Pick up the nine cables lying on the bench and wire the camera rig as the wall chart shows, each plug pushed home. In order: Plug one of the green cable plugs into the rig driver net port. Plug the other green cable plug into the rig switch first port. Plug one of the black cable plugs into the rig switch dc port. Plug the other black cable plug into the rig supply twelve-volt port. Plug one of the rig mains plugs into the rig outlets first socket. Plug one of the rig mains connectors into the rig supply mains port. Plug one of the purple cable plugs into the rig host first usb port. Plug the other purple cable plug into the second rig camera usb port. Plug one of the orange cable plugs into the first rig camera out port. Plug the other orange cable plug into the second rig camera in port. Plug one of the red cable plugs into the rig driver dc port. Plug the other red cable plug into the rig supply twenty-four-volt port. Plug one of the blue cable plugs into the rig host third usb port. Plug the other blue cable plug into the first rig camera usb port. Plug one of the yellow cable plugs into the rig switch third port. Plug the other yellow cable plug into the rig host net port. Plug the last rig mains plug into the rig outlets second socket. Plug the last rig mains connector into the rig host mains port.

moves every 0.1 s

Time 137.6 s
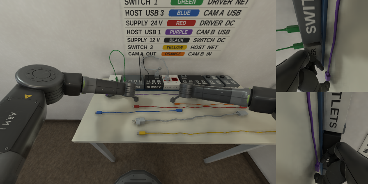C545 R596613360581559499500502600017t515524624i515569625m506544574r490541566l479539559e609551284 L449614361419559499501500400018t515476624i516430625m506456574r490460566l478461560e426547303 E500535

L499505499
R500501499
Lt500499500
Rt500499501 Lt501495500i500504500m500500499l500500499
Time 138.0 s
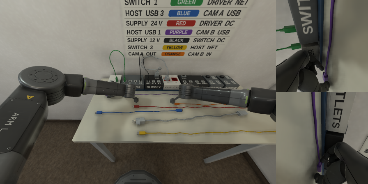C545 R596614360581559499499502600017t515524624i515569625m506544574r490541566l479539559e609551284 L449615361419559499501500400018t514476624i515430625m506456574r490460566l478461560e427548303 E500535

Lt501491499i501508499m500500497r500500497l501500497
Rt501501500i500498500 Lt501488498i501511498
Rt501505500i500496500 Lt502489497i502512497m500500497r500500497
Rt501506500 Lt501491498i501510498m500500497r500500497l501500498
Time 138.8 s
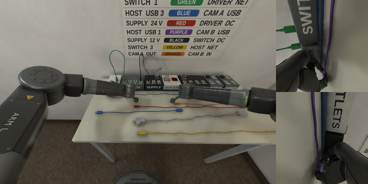C545 R596614360581559499499502600008t514531625i515565626m506544574r490541566l479539559e608551284 L449615361419559500501500400004t515466623i515438624m506456567r491460559l479461554e427548303 E500535

Rt501505500i501493500 Lm500500497r500499497l500499498
Rt501505500i501493500 Lm500500497l500499498
Ri501493499
Rt501505498i501492497 Li501509498m500499498r499499499l500499499
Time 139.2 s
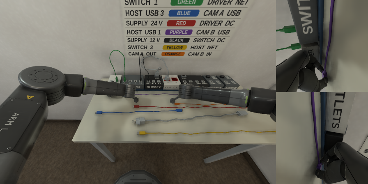C545 R596614360581559500499502600004t515534625i515563627m506544574r490541566l479539559e608551284 L449615361419559499501500400003t515465623i515438624m506456563r491459557l479460552e427548303 E500535

Rt501510496i502487495m500500497r500500497l500500498
Rt502514495i503485495
Rm500500497r500500497l501500497 Lt501491497i501510497m500499500r500498499l500499499
Rm500500497r500500497
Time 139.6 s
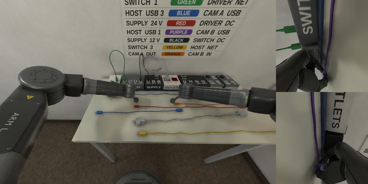C545 R596614360581559500499502600003t515535624i516561626m506544571r490541563l479540557e608551284 L449615361419559500501500400004t515465623i515438624m506455562r490457556l478458551e427548303 E500535

Rm500500497r500500497l501500498 L499500499
R500497498m500500497r500500497l500500498 L500497498
R499494498 L500493498
R499487498500500501500m500500497r500500497l500500498 L501486497t501493499i501509498e501489499
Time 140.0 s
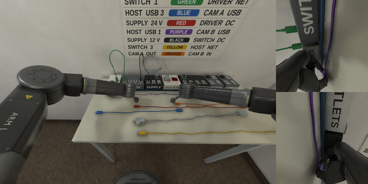C545 R596613360581559499500502600003t515535624i516561626m506544568r490540560l479540555e609551283 L449613360419559499501500400004t515465623i515438624m506455562r490457556l478458550e427547303 E500535

R498480497500500502500t501509497i500490497m500500497l500501498 L502480496500500498500t501497500i501505499
R496475494500500507500t501506498i500493498m500500497r500501498 L503475493500500493500t501498500i501503499m500501502r500501501l501501501
R494474490500500512500 L502474490500500487500r500501502l501501502
R493473486500500517500r500502500e518488480 L502473487500500482500t500495499i500504499m500501503
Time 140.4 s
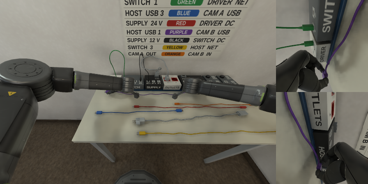C545 R595605357574567499499502600004t515534624i515561626m506544565r490541558l479541553e612548280 L451605358426568500500500400005t515467624i516438625m506456564r490458557l479459552e422541301 E500535

R494473484500500520500m500500501e520488476 L502473483500500480500r500500502
R494472482500501521500e520489474 L504473481500500479500
R494473481500501521500 L506473479500500479500
R492472480500500521500 L509473479500500479500i501507499
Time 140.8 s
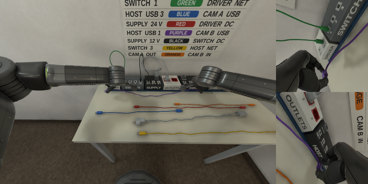C544 R592595351552585499499501600004t515534624i515561626m506544565r490542558l479541553e620544270 L454596351448585500500500400004t515466624i515437625m506456565r490458558l479459553e410536296 E500535

R490473479500500521500t501508498 L510473478500500479500t500496499i501505499r500500499
R488473479500500521500t501507498 L510473478500500479500t500495498i501506498
R487473479500500521500t501508498i501492498 L509473478500500479500i501505498
R487473480500500521500t501510497i501491497m500500499r499500499 L509472479499500479500t501494498i501506498m500499499
